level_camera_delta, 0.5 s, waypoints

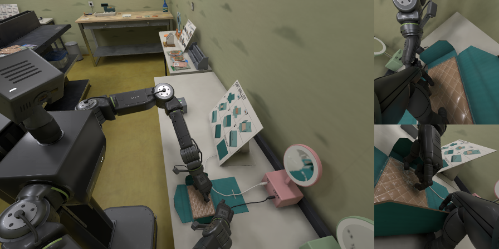R 130 754 283, 8 98 17, 42 -19 89, 32, tips 13 9 91, 13 70 92, 5 37 63, -8 34 55, -18 33 50. L 58 749 366, 2 100 -2, -57 3 82, 32, tips 12 -9 91, 13 -70 91, 5 -36 63, -8 -34 55, -18 -33 50. Base. Camera 759, 0 67 74, 100 0 0

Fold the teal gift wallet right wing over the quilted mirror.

R499495510501500499499t500500500i499500500m500500500r500500500l500500500 L500507501499500500502t501502501i499500501m500500500r500500500l500499500 B500500500
